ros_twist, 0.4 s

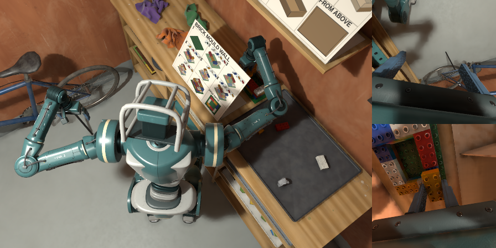R 502 -397 101, 0 1 -100, -55 83 1, 31. L 200 424 118, 0 0 -100, 0 100 0, 110. Base. Camera -377 -117 1320, 42 2 -91, 4 -100 0

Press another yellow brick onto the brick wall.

right_twist: {linear: {x: 0.002, y: 0.003, z: -0.010}, angular: {x: 0.00, y: 0.00, z: 0.01}}
right_gripper: {position: 0.023}
left_twist: {linear: {x: 0.000, y: 0.000, z: 0.000}, angular: {x: 0.00, y: 0.00, z: 0.00}}
left_gripper: {position: 0.110}
cmd_vel: {linear: {x: 0.000, y: 0.000}, angular: {z: 0.000}}
